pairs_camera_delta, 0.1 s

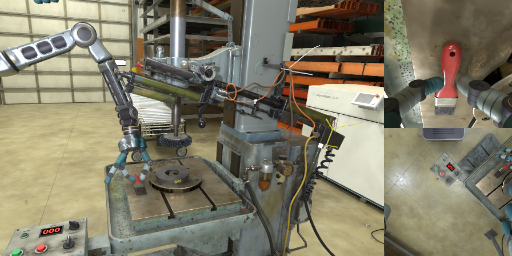R -509 -393 684, -4 96 26, 42 -22 88, 202, tips 0 -119 232, 37 116 235, 0 116 235, -37 116 235. L -300 266 1359, 14 99 -8, 91 -9 41, 21, tips 0 30 230, 37 -150 218, 0 -19 230, -37 -153 215. Camera 648, 3 -96 -26

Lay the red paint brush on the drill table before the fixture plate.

R: position x=+0 y=+0 z=+0 rotation rx=+0.1 ry=+0.0 rz=+0.0 thumb thumb_x=+0 thumb_y=+0 thumb_z=+0 index index_x=+0 index_y=+0 index_z=+0 middle middle_x=+0 middle_y=+0 middle_z=+0 ring ring_x=+0 ring_y=+0 ring_z=+0 | L: position x=-3 y=+0 z=-2 rotation rx=-0.4 ry=-0.3 rz=+0.9 grip=+19 thumb thumb_x=+0 thumb_y=+8 thumb_z=+2 index index_x=+0 index_y=-16 index_z=-13 middle middle_x=+0 middle_y=-15 middle_z=+4 ring ring_x=+0 ring_y=-11 ring_z=-9
